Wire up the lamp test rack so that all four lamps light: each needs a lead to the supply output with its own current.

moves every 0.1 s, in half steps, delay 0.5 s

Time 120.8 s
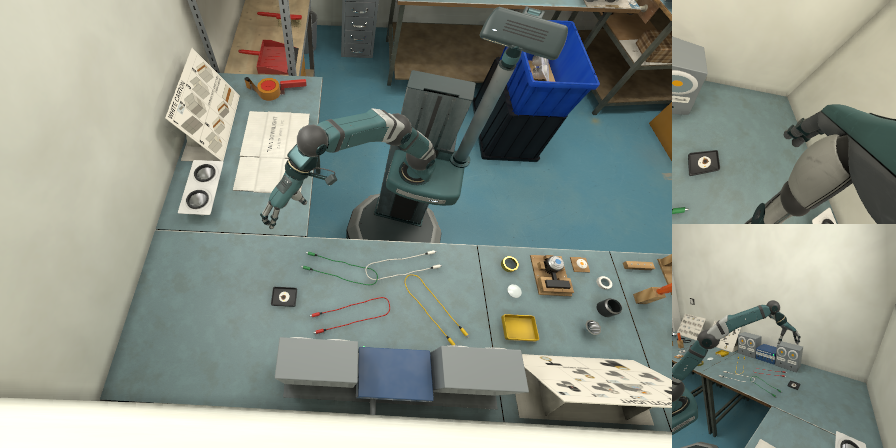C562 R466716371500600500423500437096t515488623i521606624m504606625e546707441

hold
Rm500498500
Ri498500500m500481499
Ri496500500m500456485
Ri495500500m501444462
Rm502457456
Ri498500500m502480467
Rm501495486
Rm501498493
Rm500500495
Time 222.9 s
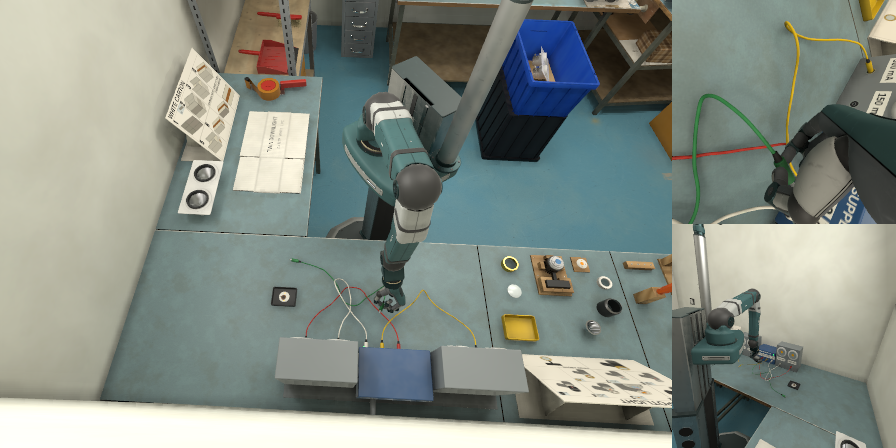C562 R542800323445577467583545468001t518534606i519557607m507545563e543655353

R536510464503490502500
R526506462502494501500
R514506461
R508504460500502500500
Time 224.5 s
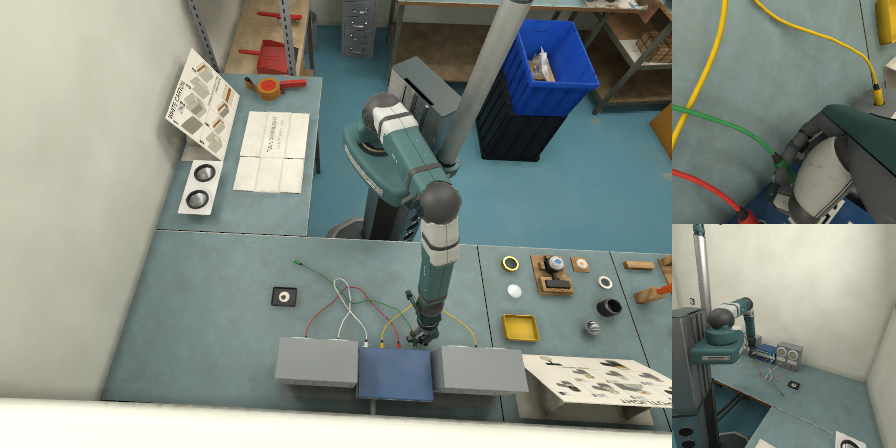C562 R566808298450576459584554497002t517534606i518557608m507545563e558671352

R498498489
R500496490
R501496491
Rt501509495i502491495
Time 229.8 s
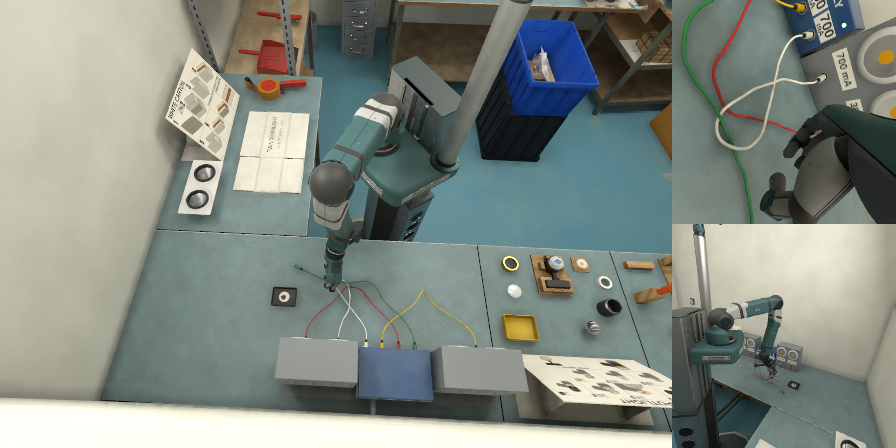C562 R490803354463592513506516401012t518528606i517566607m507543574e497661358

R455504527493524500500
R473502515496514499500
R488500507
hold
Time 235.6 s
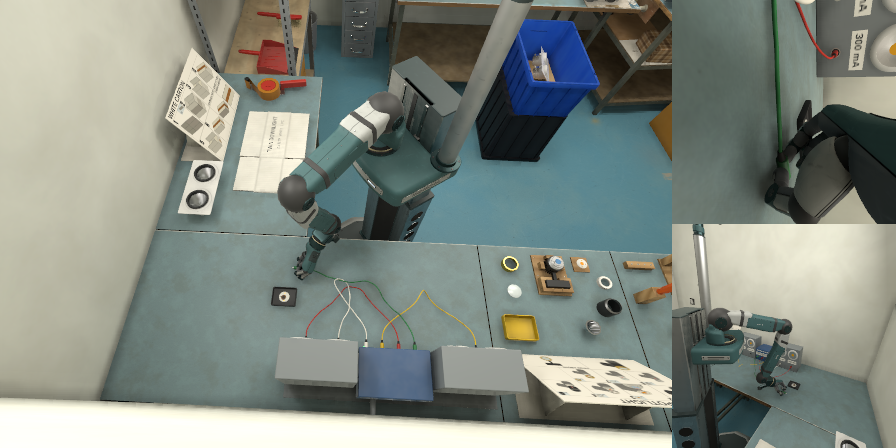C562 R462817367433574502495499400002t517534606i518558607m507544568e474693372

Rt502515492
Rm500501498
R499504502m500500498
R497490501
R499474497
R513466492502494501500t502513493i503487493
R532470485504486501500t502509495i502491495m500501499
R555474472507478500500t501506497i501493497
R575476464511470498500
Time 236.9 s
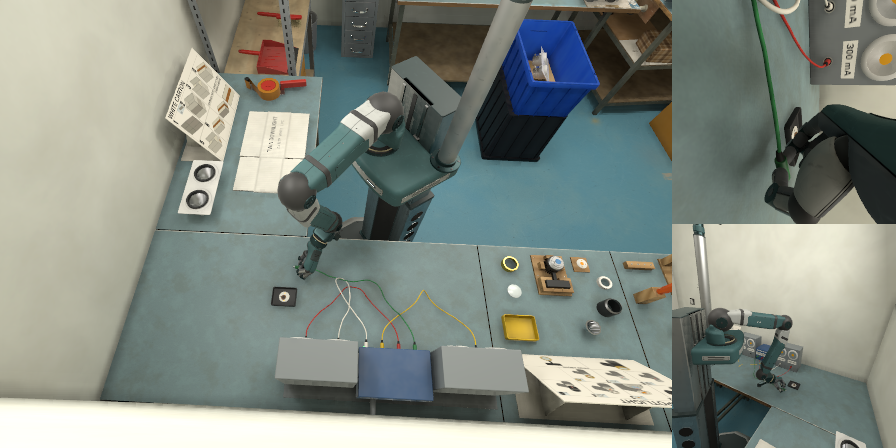C562 R466811365433574501500501400002t518534606i518557608m507545563e476687369

R597494453512460501500t501513493i502488492
R600494449512460501500t502515492i503487492
R601496450511460502500i503486491
R604496454511460502500t502516491i503485491
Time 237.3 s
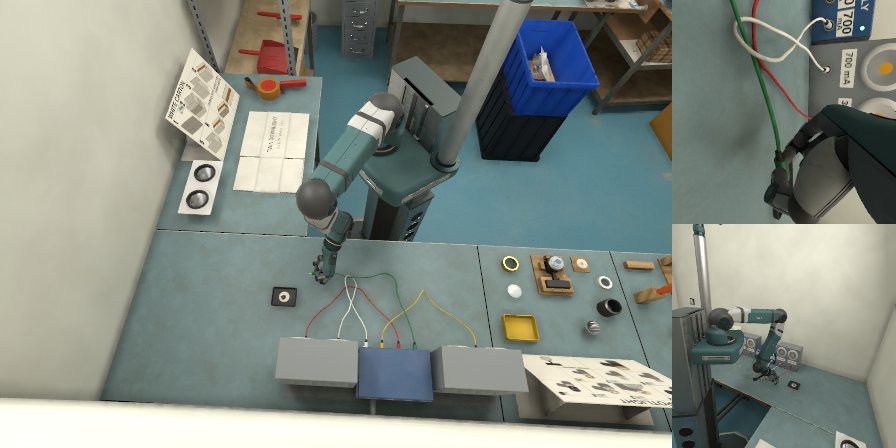C562 R483807357435575491525509404003t518534606i518557608m507546562e491680359

R602496456512460503500
R604496457512462503500
R601498458509464504500
R600498459509466504500
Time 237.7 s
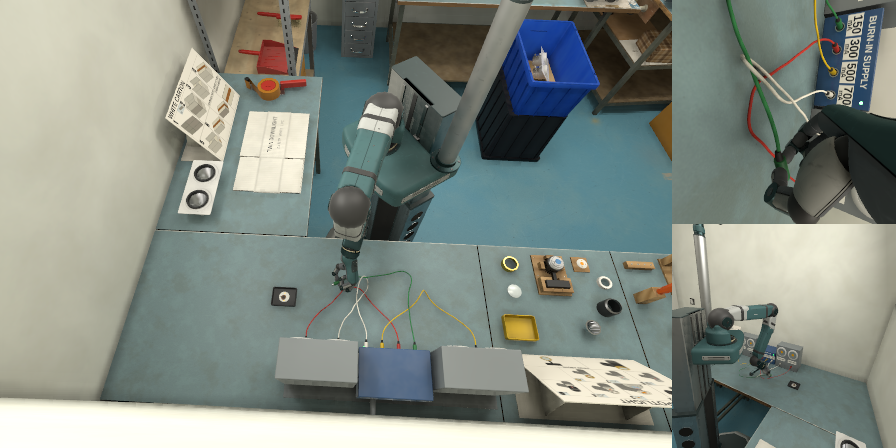C562 R504805347438576478551518416003t518534606i519557608m507546562e511674351

R600496457511468505500
R602496456511468505500
R602498456508468506500
R602504460508470506500
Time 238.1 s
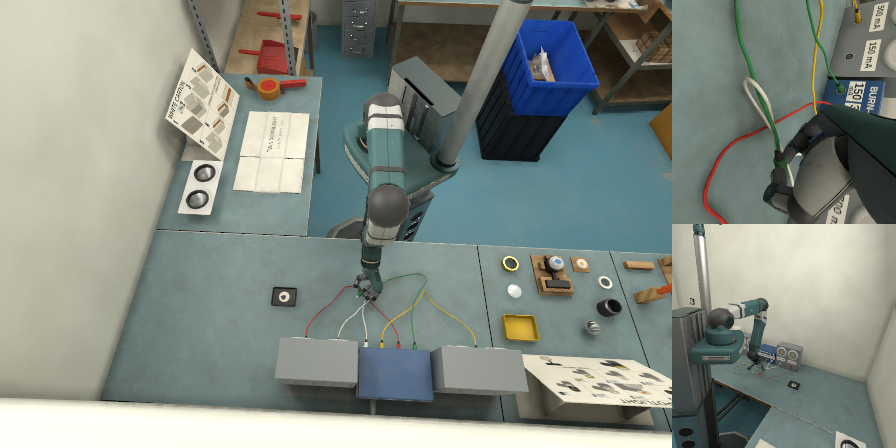C562 R525804337444576467572526436003t519534607i518557608m507546562e531668349

R602506460510472507500
R604506457510474507500
R605508455508476506500
R602512456508478506500
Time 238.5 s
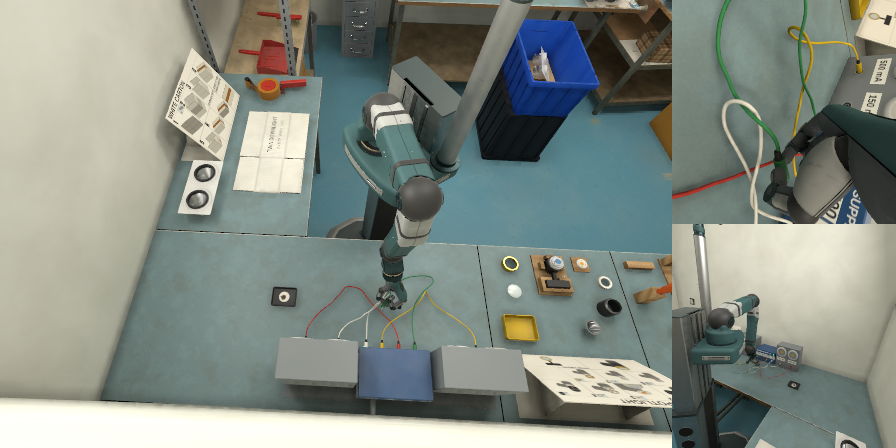C562 R545804327449576460584534458003t519534607i518557608m507546562e548663351

R589512461505480506500
R571508466504484505500
R552506470505490503500
R537504467503494502500
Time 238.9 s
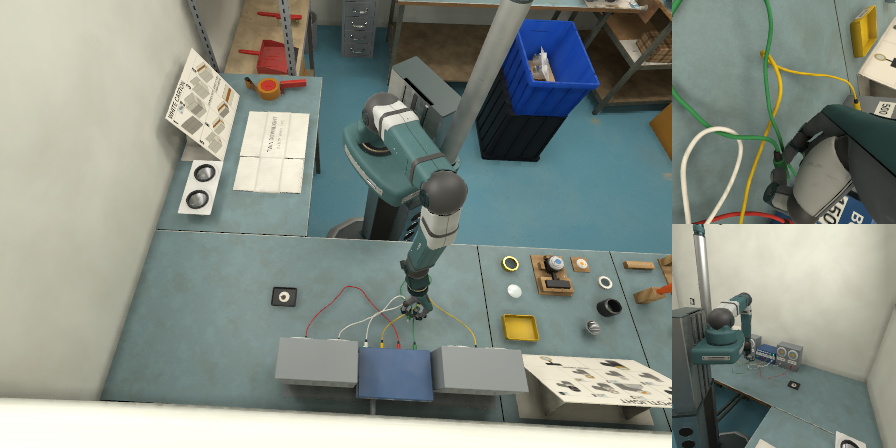C562 R566805317454577455589541479003t519534607i518557608m507546562e561663355

R525506464
R514506461500502500500
R503506463
R500504468
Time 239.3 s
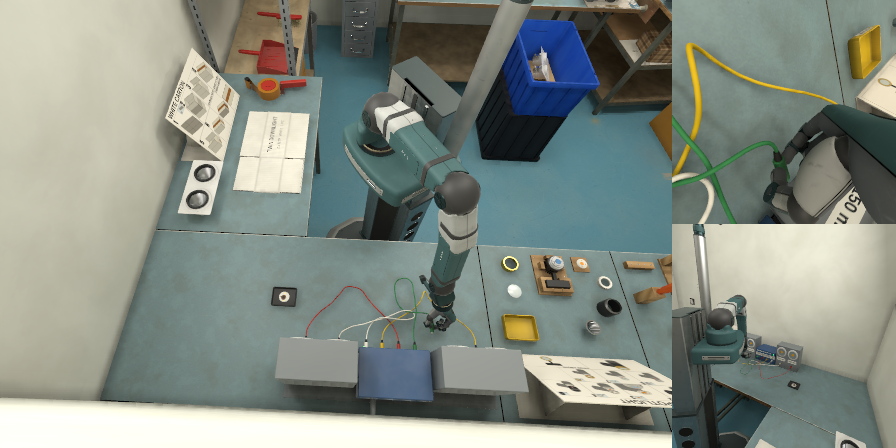C562 R585807308458577452589545494003t519534607i518557608m507546562e569668357

R498504482500502500500
R500500493t501516491i503486492
Rt500514492i502488493
Rt500510495i502492496
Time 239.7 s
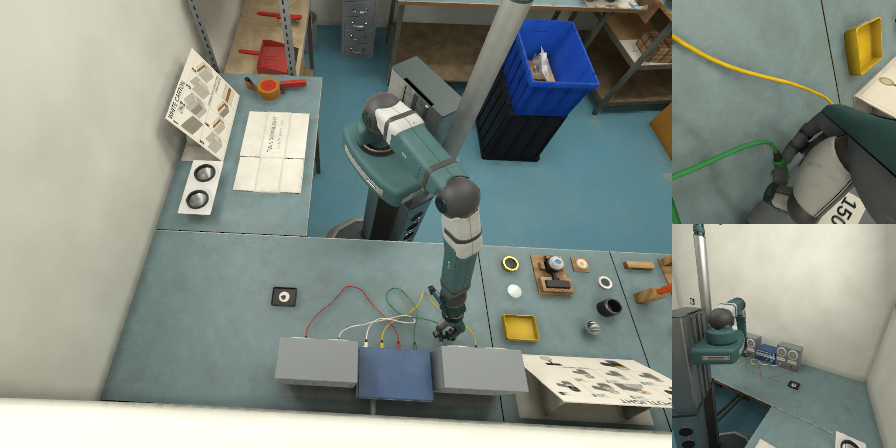C562 R590809300457577453588547497003t519534607i518557608m507546562e570673357

Rt500508496
hold
R499500502t503507497
hold
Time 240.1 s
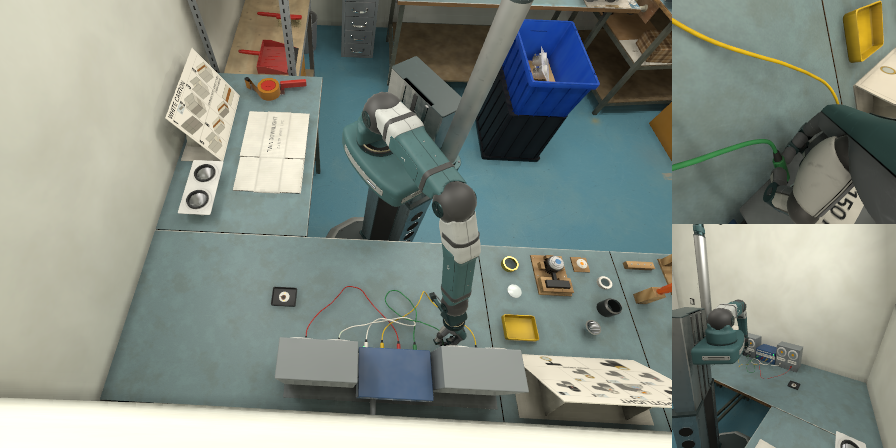C562 R590809296457577453588547496003t519534607i518557608m507546562e569676356

hold
hold
hold
hold
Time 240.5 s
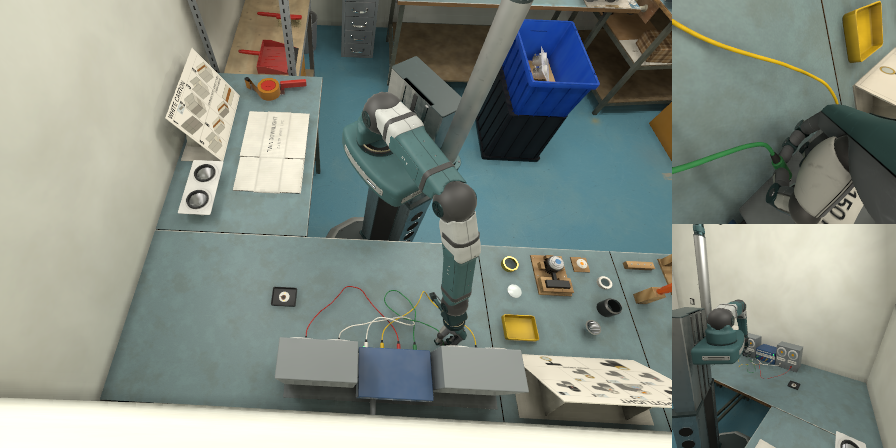C562 R590809296457577453588547496002t517534606i520557609m507546562e569676356

hold
hold
R499496497504504501500
R499492494510508500500
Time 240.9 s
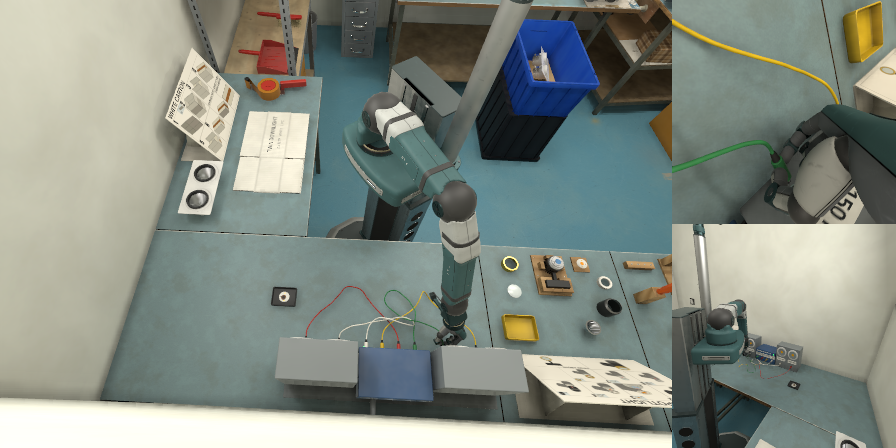C562 R590809296457577453588547496002t518534607i520557608m507546562e569676356

R501492491509508501500
R500496490
R498498492
R500498490
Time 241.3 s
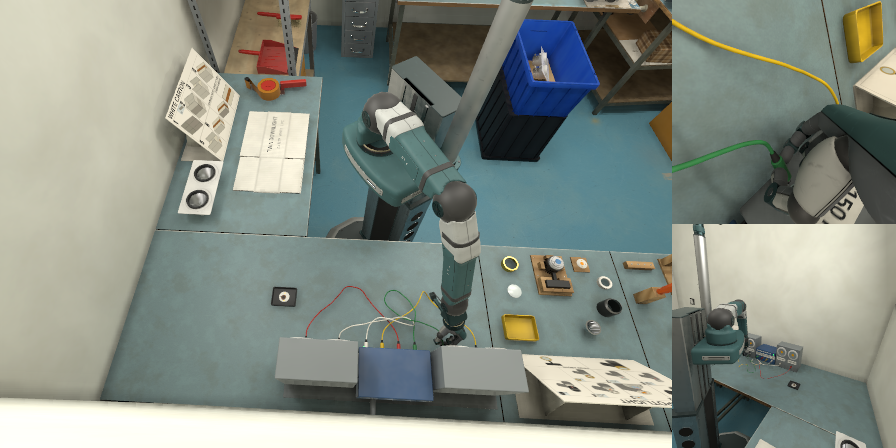C562 R590809296457577454588547496002t518534607i520557608m507546562e569676356

R500500490
R500500490
R499500494
Rt502509496
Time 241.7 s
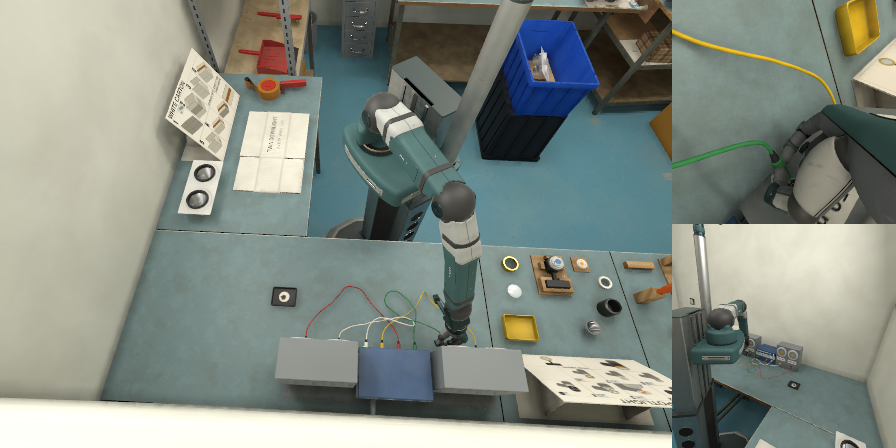C562 R590808295454579459588548494002t518534607i520557608m507546562e569676356

R499500497t502510495i501491494m500499501
Rt502512494i501489493
Rt501514493i501488492
Rt501515492i501486491
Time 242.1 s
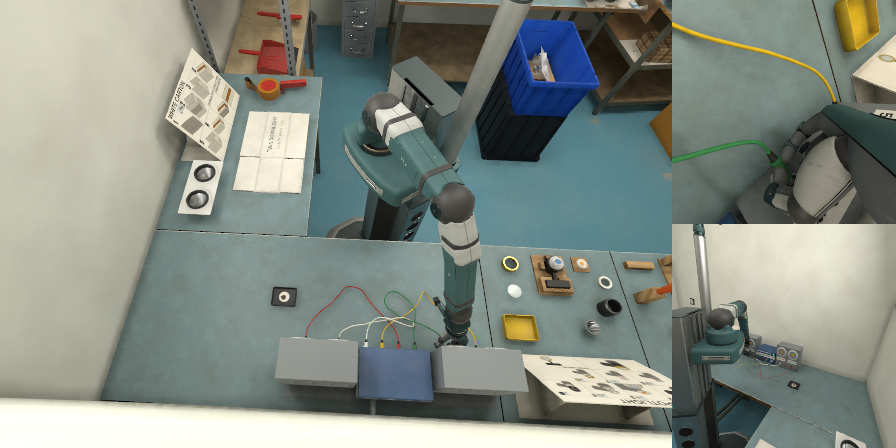C562 R590808293454579459588548494002t519534607i520556608m507546562e569677356

Rt502517491i502485490
R499498497t500517490
R502496494
R502492489500500500500
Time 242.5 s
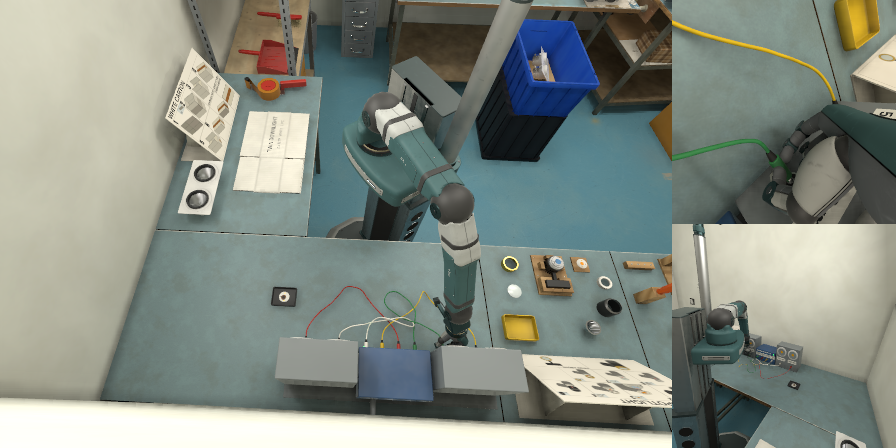C562 R590808292454579459588548494002t520534607i520556608m507545563e568678356

R503492485
R503494485
R502496482
R501496481
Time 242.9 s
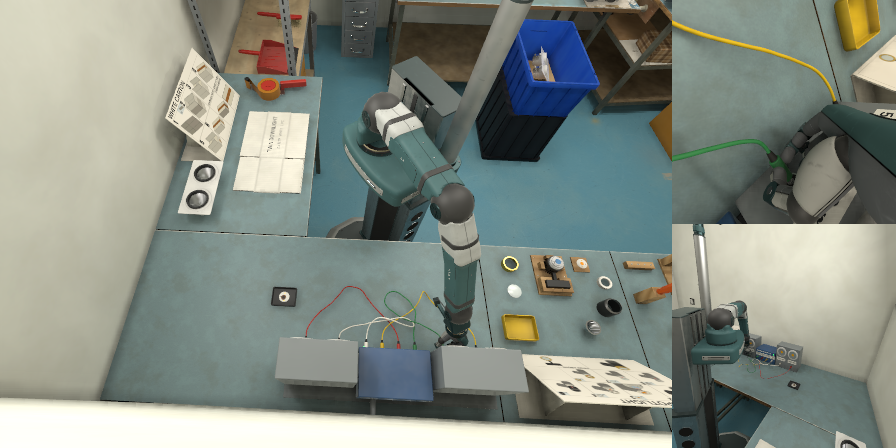C562 R590808293454579459588548494002t519534607i519557608m507545563e569678356

R501498481
R501498484
R501496484
hold
